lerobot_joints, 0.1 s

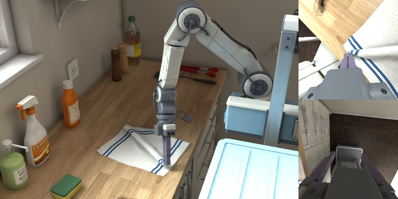R joints -36 22 107 0 52 36, 607 54 1109, 0 0 -100, 0 -100 0, 80. L joints 110 39 132 -71 27 91, 74 442 945, -41 -16 -90, 66 63 -41, 1. Torso joints 813. Camera -1005 106 1850, 81 30 -50, 34 -94 -2
{"right_j1.pos": -36.2, "right_j2.pos": 21.6, "right_j3.pos": 106.8, "right_j4.pos": 0.0, "right_j5.pos": 51.6, "right_j6.pos": 36.2, "right_grip.pos": 100, "left_j1.pos": 109.9, "left_j2.pos": 38.9, "left_j3.pos": 132.2, "left_j4.pos": -71.5, "left_j5.pos": 27.5, "left_j6.pos": 91.1, "left_grip.pos": 2, "t1.pos": 813.2}

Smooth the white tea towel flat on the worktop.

{"right_j1.pos": -36.2, "right_j2.pos": 21.6, "right_j3.pos": 106.8, "right_j4.pos": 0.0, "right_j5.pos": 51.6, "right_j6.pos": 36.2, "right_grip.pos": 100, "left_j1.pos": 109.9, "left_j2.pos": 39.1, "left_j3.pos": 131.7, "left_j4.pos": -71.3, "left_j5.pos": 28.4, "left_j6.pos": 90.0, "left_grip.pos": 0, "t1.pos": 813.2}
